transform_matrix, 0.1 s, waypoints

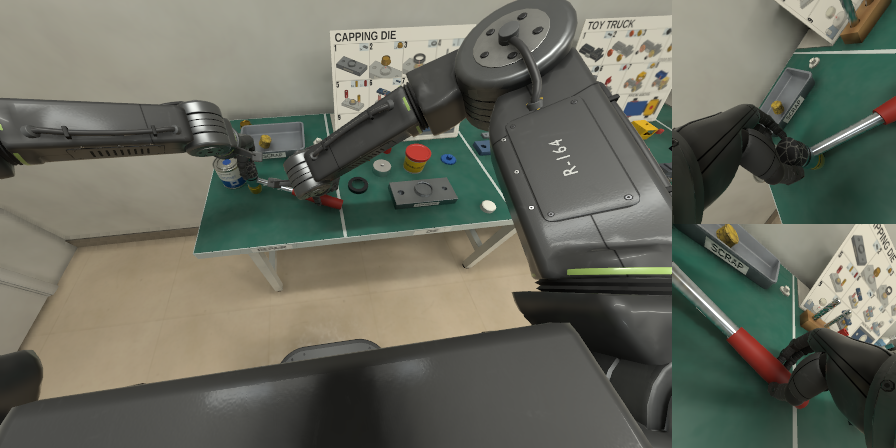R 514 -20 30, 0 0 -100, 94 -35 0, 23, tips 13 21 104, 20 56 105, 6 57 105, -9 36 47, -18 35 42. L 576 151 98, 6 13 -99, -98 21 -3, 29, tips 13 -11 105, 13 -67 105, 6 -37 58, -8 -35 51, -18 -33 46. Base. Camera 123 -9 493, 54 -7 -84, -13 -99 0
right matrix: 0.354 0.935 0.004 0.514 0.935 -0.354 -0.002 -0.020 -0.001 0.004 -1.000 0.030; gripper: 0.023; thumb: 0.013 0.021 0.104; index: 0.020 0.056 0.105; middle: 0.006 0.057 0.105; ring: -0.009 0.036 0.047; little: -0.018 0.035 0.042
left matrix: -0.202 -0.978 0.061 0.576 -0.969 0.208 0.134 0.151 -0.144 -0.032 -0.989 0.098; gripper: 0.029; thumb: 0.013 -0.011 0.105; index: 0.013 -0.067 0.105; middle: 0.006 -0.037 0.058; ring: -0.008 -0.035 0.051; little: -0.018 -0.033 0.046
base: 0.000 0.000 0.000

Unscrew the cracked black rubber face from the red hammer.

right matrix: 0.355 0.935 0.003 0.514 0.935 -0.355 -0.002 -0.020 -0.001 0.004 -1.000 0.028; gripper: 0.009; thumb: 0.016 0.038 0.099; index: 0.019 0.049 0.103; middle: 0.005 0.048 0.102; ring: -0.009 0.036 0.046; little: -0.018 0.034 0.043
left matrix: -0.228 -0.972 0.060 0.577 -0.963 0.234 0.137 0.151 -0.148 -0.027 -0.989 0.097; gripper: 0.028; thumb: 0.013 -0.010 0.105; middle: 0.006 -0.037 0.061; ring: -0.008 -0.034 0.054; little: -0.018 -0.033 0.047
base: -0.001 -0.001 0.000
